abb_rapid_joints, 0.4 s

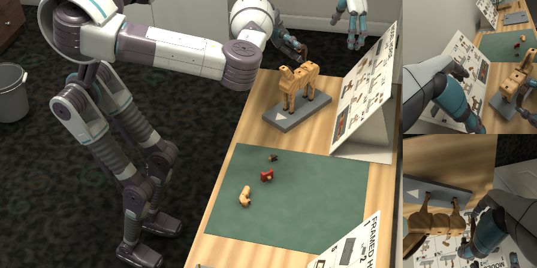R joints 100 -12 -96 98 30 -110 -35, 583 278 183, 87 -46 -15, 8 45 -89, 52, tips 22 10 154, 22 109 155, 9 56 78. L joints 78 57 -37 94 94 -84 -17, 715 337 249, -21 -10 -97, -66 75 6, 119, tips 21 14 152, 30 -130 154, 6 -130 154. Torso joints 465. Camera 1038 -1330 1290, -35 66 -66, 91 41 -7
T_ROB_R: MoveAbsJ [100.2,-11.5,-96.3,97.9,30.5,-109.8,-35.0], vmax, fine, tool0;
T_ROB_R: g_MoveTo 52.3;
T_ROB_R: Set_thumb [22.4,9.9,153.7];
T_ROB_R: Set_index [21.7,108.8,155.2];
T_ROB_R: Set_middle [9.0,56.3,78.2];
T_ROB_L: MoveAbsJ [77.8,56.8,-37.3,93.7,94.0,-83.5,-16.9], vmax, fine, tool0;
T_ROB_L: g_MoveTo 119.0;
T_ROB_L: Set_thumb [21.4,13.6,151.9];
T_ROB_L: Set_index [29.9,-129.6,153.6];
T_ROB_L: Set_middle [5.8,-130.1,154.5];
Set_torso [465.5];

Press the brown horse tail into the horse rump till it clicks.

T_ROB_R: MoveAbsJ [93.3,-10.5,-95.1,91.7,17.3,-108.9,-42.8], vmax, fine, tool0;
T_ROB_R: g_MoveTo 37.6;
T_ROB_R: Set_thumb [23.3,22.7,153.6];
T_ROB_R: Set_index [22.7,96.6,155.4];
T_ROB_R: Set_middle [9.0,56.4,78.1];
T_ROB_L: MoveAbsJ [77.6,56.9,-37.2,93.8,94.1,-83.4,-17.0], vmax, fine, tool0;
T_ROB_L: Set_thumb [21.4,13.5,151.9];
